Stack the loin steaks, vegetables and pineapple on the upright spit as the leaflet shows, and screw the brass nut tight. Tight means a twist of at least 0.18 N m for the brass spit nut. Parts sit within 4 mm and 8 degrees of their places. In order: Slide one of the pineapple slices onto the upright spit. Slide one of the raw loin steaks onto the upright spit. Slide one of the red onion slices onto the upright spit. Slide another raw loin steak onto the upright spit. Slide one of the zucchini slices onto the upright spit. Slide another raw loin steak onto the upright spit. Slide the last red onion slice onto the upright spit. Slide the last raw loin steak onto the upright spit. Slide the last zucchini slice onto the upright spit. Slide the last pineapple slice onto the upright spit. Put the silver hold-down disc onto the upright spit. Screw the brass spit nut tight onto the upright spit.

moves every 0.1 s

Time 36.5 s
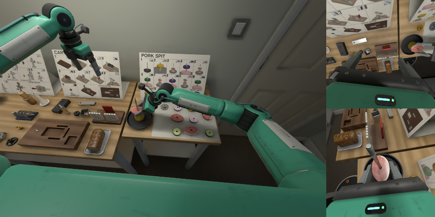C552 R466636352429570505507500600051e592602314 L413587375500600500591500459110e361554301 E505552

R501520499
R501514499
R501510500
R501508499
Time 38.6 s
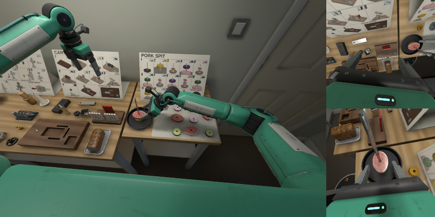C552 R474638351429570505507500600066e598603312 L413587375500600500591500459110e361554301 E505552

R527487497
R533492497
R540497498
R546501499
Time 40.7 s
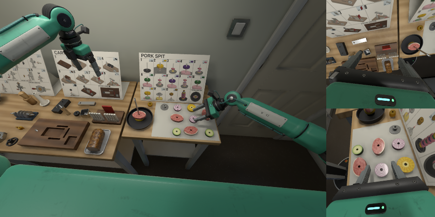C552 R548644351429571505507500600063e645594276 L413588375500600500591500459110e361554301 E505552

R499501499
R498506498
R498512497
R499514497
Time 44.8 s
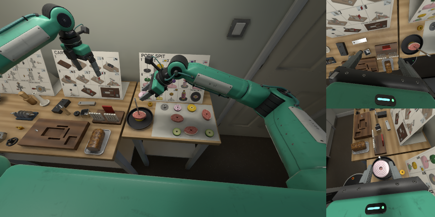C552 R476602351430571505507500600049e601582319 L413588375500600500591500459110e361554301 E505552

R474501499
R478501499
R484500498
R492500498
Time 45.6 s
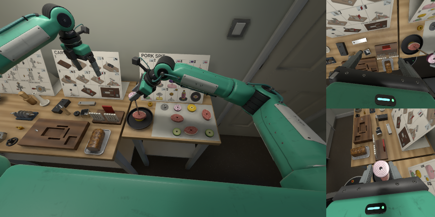C552 R465603351430571505508500600049e592582322 L413588375500600500591500459110e361554301 E505552

hold
R501501499
R501503500
R501504499
R501504499
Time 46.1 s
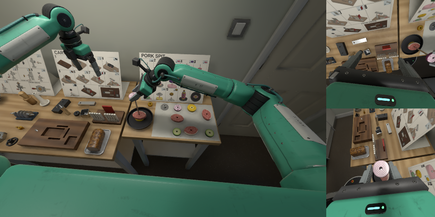C552 R465605352430571505508500600049e592583322 L413588375500600500591500459110e361554301 E505552

R501505498
R501505498
R501506498
R501507498
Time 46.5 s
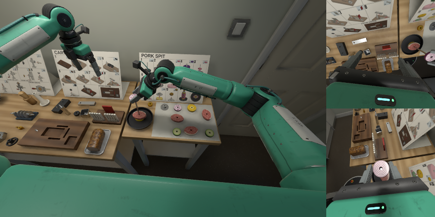C552 R465607351430571505508500600049e592584322 L413588375500600500591500459110e361554301 E505552

R501509498
R501509498
R501506498
hold
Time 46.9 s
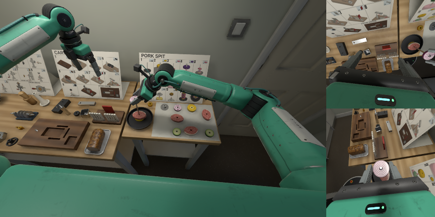C552 R465610351429570506508500600049e592586321 L413588375500600500591500459110e361554301 E505552

hold
hold
R501510499
R502518499
R502527498
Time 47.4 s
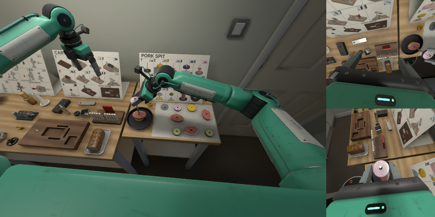C552 R466614352429570506508500600049e592588321 L413588375500600500591500459110e361554301 E505552

R501525498
R502525498
R502525498
R502525498
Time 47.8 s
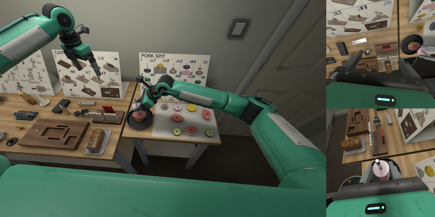C552 R466624351429571505508500600049e592594318 L413588375500600500591500459110e361554301 E505552

R502526498499499499500
R502526498
R502524498
R503519498
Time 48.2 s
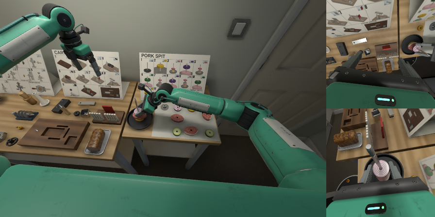C552 R466636351430571504507501600049e592599316 L413588375500600500591500459110e361554301 E505552

R502514498
R502510498
R502507498
R502504498
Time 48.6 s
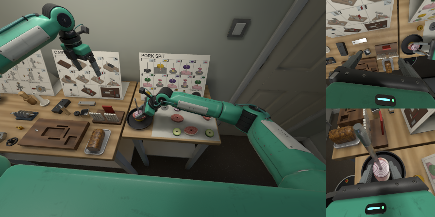C552 R466641351429571505507500600049e591602314 L413588375500600500591500459110e361554301 E505552

hold
hold
R502501498499500499517
R501500498
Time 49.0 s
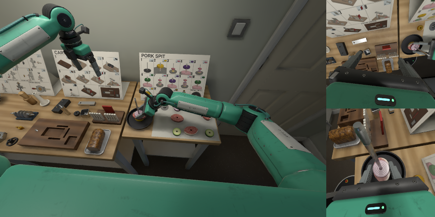C552 R466641351429571505507500600049e591602315 L413588375500600500591500459110e361554301 E505552

R501500499500500499500
R501499500
hold
hold
hold
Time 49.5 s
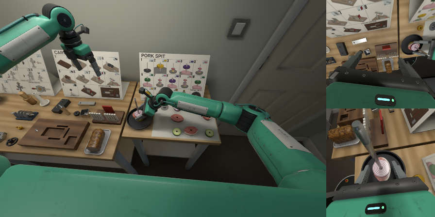C552 R466641351430571504507500600066e591602315 L413588375500600500591500459110e361554301 E505552

hold
R506494498
R512488498
R518483498
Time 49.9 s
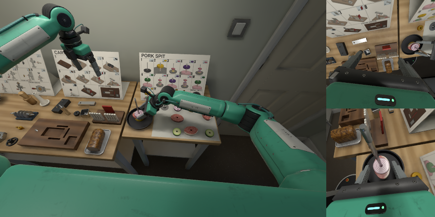C552 R468639351430571504507501600066e594601314 L413588375500600500591500459110e361554301 E505552

R521481497
R524482497
R527485498500501501500
R532491499500502501500
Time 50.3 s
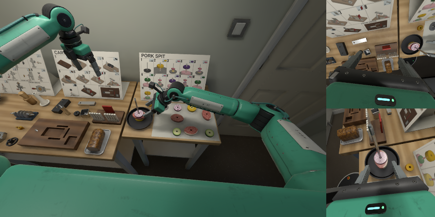C552 R480631350429571506508500600066e603597312 L413588375500600500591500459110e361554301 E505552

R539498499500503500500e532495486
R544504500500504500500e536496482
R547507501500505500500
R548508501500505500500
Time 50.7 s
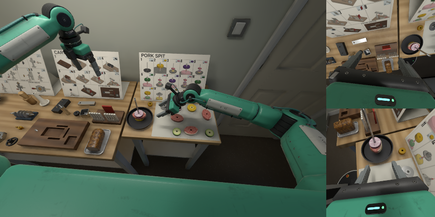C552 R496633351430571510514500599066e618595304 L413587375500600500591500459110e361554301 E505552

R547507501500505500500
R545506501500505500500
R542507501500504500500
R533510501500503500500
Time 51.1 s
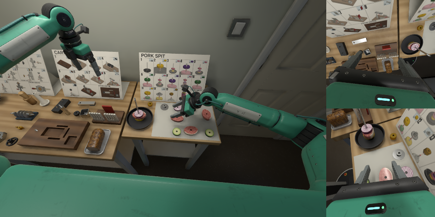C552 R517637352431571515521500598066e632594293 L413587375500600500591500459110e361554301 E505552

R523514501500502500500
R512515500
R504513499
R501508499
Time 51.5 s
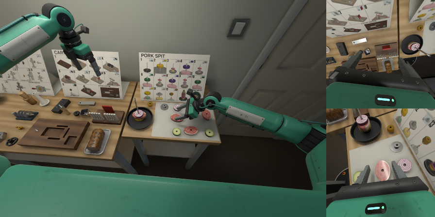C552 R522642352431571516523500597066e635596289 L413587375500600500591500459110e361554301 E505552

hold
hold
hold
R500505499500501500500
R501511499
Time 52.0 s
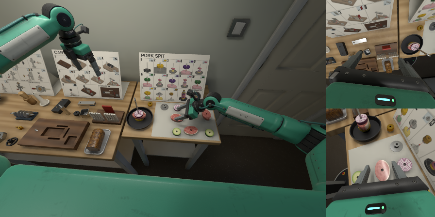C552 R522643352431571516523500597066e635597289 L413587375500600500591500459110e361554301 E505552

R501514500
R501513500
R501512499
R501510499e498502501
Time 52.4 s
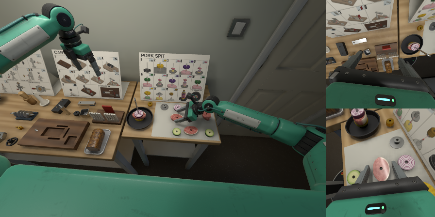C552 R522650353431571516523500597066e634599288 L413587375500600500591500459110e361554301 E505552

R501509499
R501508499
hold
hold
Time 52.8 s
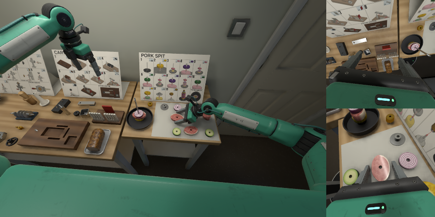C552 R522653353431571516523500597065e634600288 L413587375500600500591500459110e361554301 E505552

R501500499500500500494
hold
R501500498500500500494
hold
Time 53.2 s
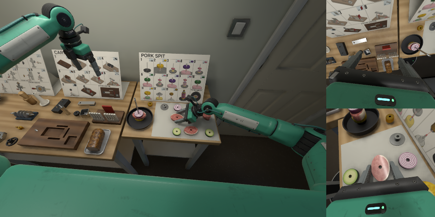C552 R522653353431571516523500597055e634600288 L413587375500600500591500459110e361554301 E505552

R500500498500500500494
hold
hold
R500500499500500500494
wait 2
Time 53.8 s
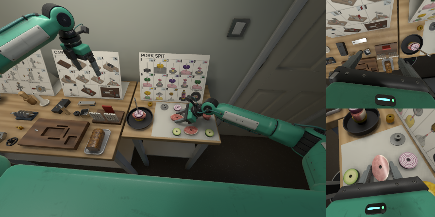C552 R522653352431571517523500597051e634600288 L413587375500600500591500459110e361554301 E505552

R500492500
R500483500500500500504
R499475500
R498471500
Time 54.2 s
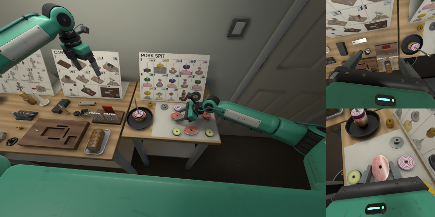C552 R522647353431571517523500597051e634598288 L413587375500600499591500459110e361554301 E505552

R492471500500499500500
R485471499500498500500
R476468498500497500500
R470464498500496500500
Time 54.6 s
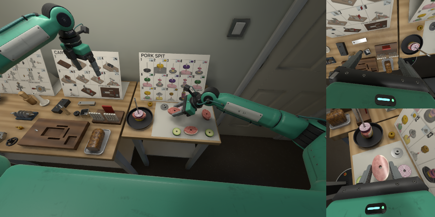C552 R516635353431571515521500598051e632594294 L413587375500600500591500459110e361554301 E505552

R465462497500496500500
R465462498500496500500e476486528
R465463497500496500500e476484527
R466464496500495501500
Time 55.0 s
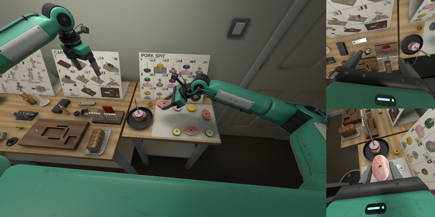C552 R501619352431571510515500599051e622588305 L413587375500600500591500459110e361554301 E505552

R466464497500495501500
R467465498501496500500
R468473498501497500500
R470482498500498501500
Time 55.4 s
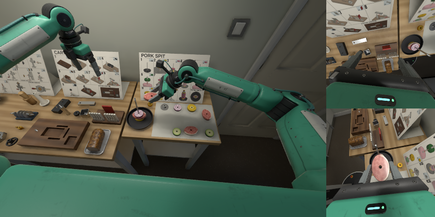C552 R488606352430571507509500600051e610582315 L413588375500600500591500459110e361554301 E505552

R472490499
R473495499
R473499499
R473501499
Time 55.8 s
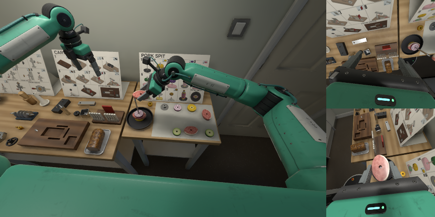C552 R473603352429571505508501600051e599581320 L413587375500600500591500459110e361554301 E505552

R478501499
R484500499
R492500499
hold
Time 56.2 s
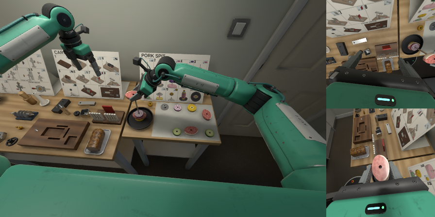C552 R466604352429571505508500600051e593581322 L413588375500600500591500459110e361554301 E505552

hold
R502498499
hold
hold
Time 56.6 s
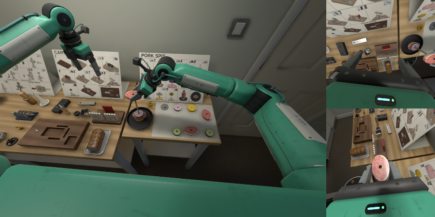C552 R466604352429570505508500600051e592581322 L413587375500600500591500459110e361554301 E505552

R502501498
R502502498
R502503499
R502504499
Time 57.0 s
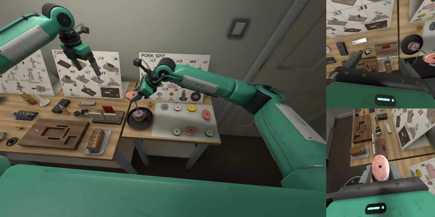C552 R466605352429570505508500600051e593582322 L413587375500600500591500459110e361554301 E505552

R502505499
R501504499
R501504499
R501504499
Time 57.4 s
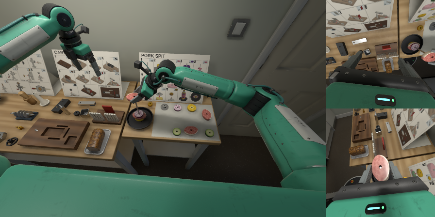C552 R466607352429570505508500600051e593583322 L413587375500600500591500459110e361554301 E505552

hold
hold
hold
R501501498
R501503498
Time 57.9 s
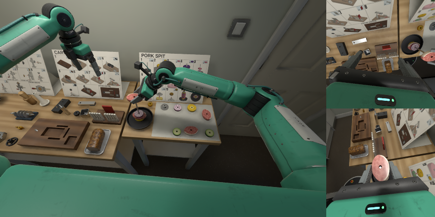C552 R466608352429570505508500600051e593584322 L413587375500600500591500459110e361554301 E505552

R502505498
R502507498
R501512498
R501518499
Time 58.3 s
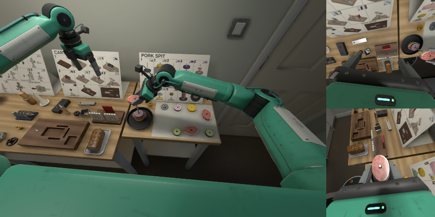C552 R466612351429571505508500600051e593586321 L413587375500600500591500459110e361554301 E505552

R501523499
R501526499
R501528498
R500528498
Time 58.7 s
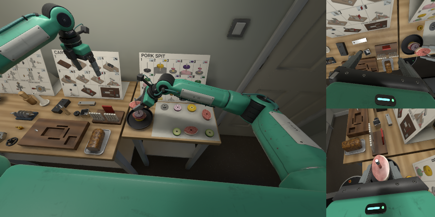C552 R466622352429570505508500600051e593592318 L413587375500600500591500459110e361554301 E505552

R501527498
R501525498
R502519499
R501512499
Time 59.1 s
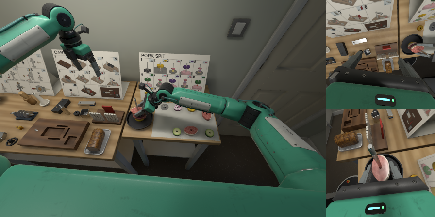C552 R466635351429570505508500600051e593598316 L413587375500600500591500459110e361554301 E505552

R501508499
R501507499
R502504499
hold
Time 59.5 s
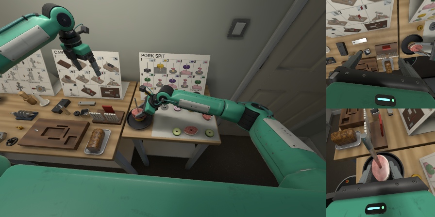C552 R467638351429570505508500600051e593599315 L413587375500600500591500459110e361554301 E505552

hold
R501500498500500499515
hold
hold
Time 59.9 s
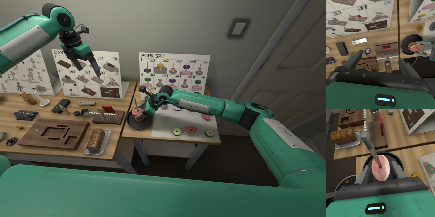C552 R467638351430571506508500600066e593599316 L413588375500600500591500459110e361554301 E505552

R501500499
hold
hold
hold
R507493498
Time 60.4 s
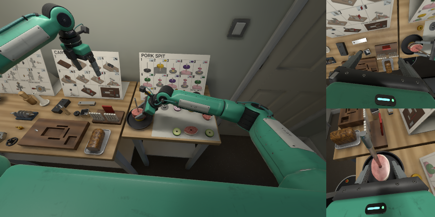C552 R467638351430571505508500600066e593599316 L413587375500600500591500459110e361554301 E505552

R513488498e512492500
R519483498e517489499
R522481496e520490497
R525483494500499501500e522492495
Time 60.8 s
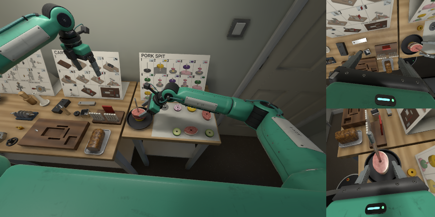C552 R474632351430571506508500600066e600595315 L413588375500600500591500459110e361554301 E505552

R527487492
R533494488
R538501483500500500497
R542506478
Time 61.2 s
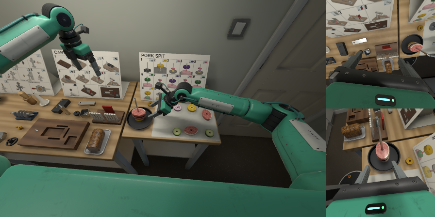C552 R488630346429570505508500600063e613594309 L413587375500600500591500459110e361554301 E505552

R543507476
R543509477
R542510478500499500497
R541510478
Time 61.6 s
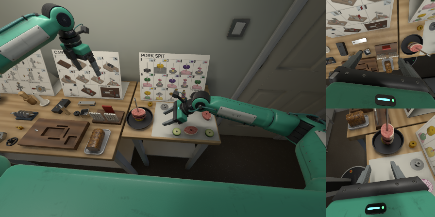C552 R506634336429570505507500600060e630594296 L413587375500600500591500459110e361554301 E505552

R539509479
R532511484e523494475
R522515489
R511516494
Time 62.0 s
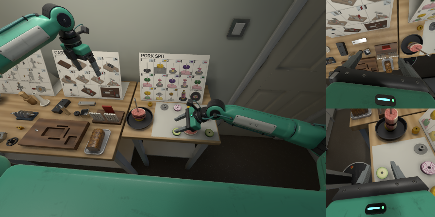C552 R519639330429570505507500600060e640592284 L413587375500600500591500459110e361554301 E505552

R504515498
R500508499
R500502499
hold
hold
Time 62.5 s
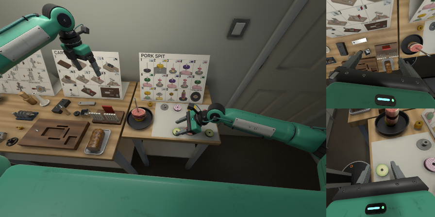C552 R520643329429570505507500600060e641594283 L413588375500600500591500459110e361554301 E505552

R500505499
R499511499
R499514499500501499500
R499513499
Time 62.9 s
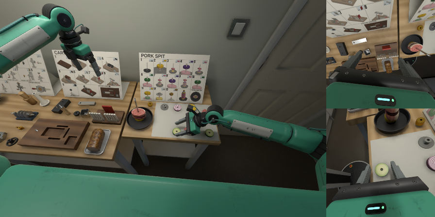C552 R520647329430571505507500600060e640596283 L413588375500600500591500459110e361554301 E505552

R500512498500500500500
R500511498
R500510499
R500509500
